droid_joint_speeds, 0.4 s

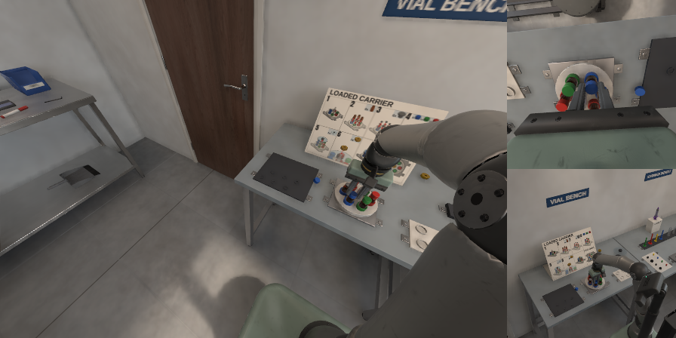R joints -30 12 -24 111 6 58 4, 471 63 80, 1 0 -100, 1 100 0, 23. Torso joints 405. Base. Camera 1 190 557, 60 35 -72, 50 -86 0

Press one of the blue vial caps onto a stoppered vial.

[0.00, -0.01, 0.00, -0.02, -0.02, 0.04, 0.02, 0.67, 0.000, 0.000, 0.000, 0.000]
